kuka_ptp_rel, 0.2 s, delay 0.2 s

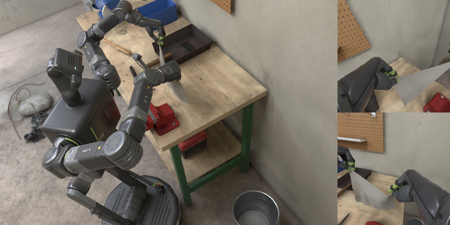R joints 116 1 -87 100 78 -38 85, 297 277 1253, -24 55 -80, 74 64 21, 0, tips 10 47 122, 22 47 124, 1 50 127, -12 47 122, -28 49 110. L joints 94 135 -51 127 114 -74 33, 190 473 1254, 31 -29 -91, -87 -48 -14, 0, tips 14 -43 124, 22 -53 127, 3 -50 126, -13 -47 121, -28 -49 109. Torso joints 354. Camera 710 -629 2144, -30 58 -76, 95 28 -16

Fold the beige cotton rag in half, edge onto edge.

R: PTP_REL {A1 -0.20, A2 0.16, A3 -0.01, A4 -0.31, A5 0.43, A6 0.08, A7 -0.77}
R: GRIP(0.3)
L: PTP_REL {A1 -0.30, A2 -0.35, A3 0.09, A4 -0.20, A5 -0.17, A6 0.13, A7 0.17}
